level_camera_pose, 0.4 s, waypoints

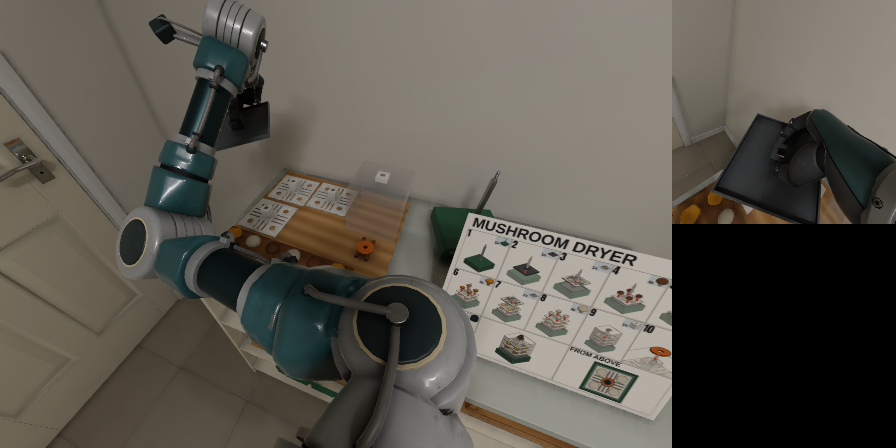R -223 243 574, -26 96 7, -14 -11 98, 23, tips 14 29 124, 24 67 125, 7 67 125, -10 43 56, -22 42 51. Base. Head -68 45. Camera 612, 0 71 70, 100 0 0
R444561394474596507486489598023t500500500i500500500m500500500r500500500l500500500 B500500500 E500500

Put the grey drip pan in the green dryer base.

R470563388475596515515488598008t503519494i499491497m499490496l501499501
